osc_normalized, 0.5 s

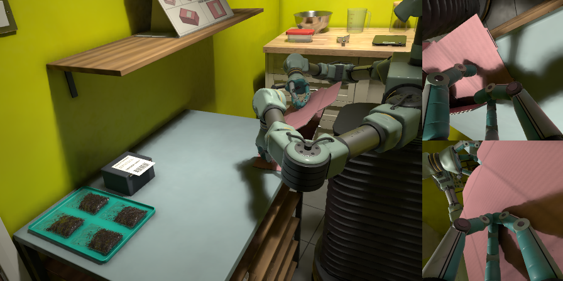R 384 -34 902, -36 84 -40, -48 -53 -69, 0, tips 0 -5 146, 6 2 146, -4 3 147. L 392 258 813, 3 -21 -98, -7 97 -21, 49, tips 0 -21 117, 31 -19 145, -32 -21 147. Base. Camera 87 1147 1413, 45 -75 -48, -88 -47 -8

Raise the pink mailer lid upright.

[-0.060, -0.010, -0.072, -0.011, -0.165, 0.029, 0.32, 0.000, 0.000, 0.000, 0.000, 0.000, 0.000, 0.000, 0.000, 0.000, 0.000, 0.000, 0.000, 0.000, 0.000, 0.000, 0.32, 0.000, 0.000, 0.000, 0.000, 0.000, 0.000, 0.000, 0.000, 0.000, 0.000, 0.000, 0.000]
